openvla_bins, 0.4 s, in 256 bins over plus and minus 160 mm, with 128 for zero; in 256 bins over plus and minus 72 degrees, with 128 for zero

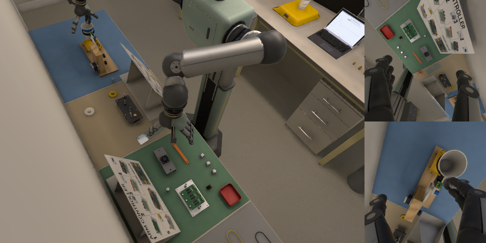R -609 -593 1549, -23 52 82, 44 -70 57, 126, tips 0 -88 137, 23 56 147, 0 57 147, -23 104 128. L -40 47 911, -8 53 84, -100 -8 -5, 126, tips 0 76 145, 23 -74 147, 0 -74 147, -23 -74 147. Base. Camera 2160, 8 -53 -84

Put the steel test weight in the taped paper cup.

116 115 152 131 118 116 254 128 128 128 128 128 128 128 128 128 128 128 128 128 128 128 128 128 128 255 128 128 128 128 128 128 128 128 128 128 128 128 128 128 128
